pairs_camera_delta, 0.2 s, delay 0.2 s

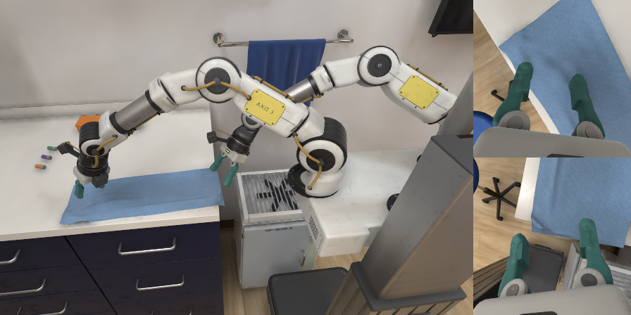R -46 50 800, -49 83 28, -55 -54 64, 62. L -401 83 750, -41 64 65, 57 -37 73, 45. Camera 1523, 1 -77 -64

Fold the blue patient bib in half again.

R: position x=+0 y=+0 z=+0 rotation rx=+0.0 ry=+0.0 rz=+0.0 | L: position x=+53 y=-16 z=+12 rotation rx=-5.2 ry=+17.7 rz=+4.1 grip=+3
